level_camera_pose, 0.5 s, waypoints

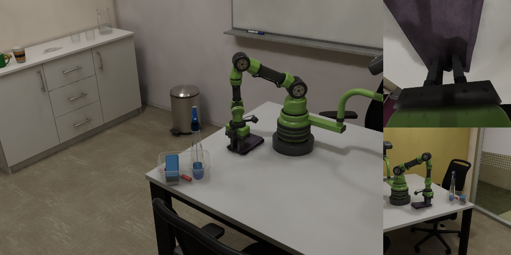R 145 937 1624, 0 100 0, 74 0 -67, 23. Camera 960, -3 46 89, 100 6 0
R536734656500600500574500433023

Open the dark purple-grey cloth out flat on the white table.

R537732656500600500574500433018
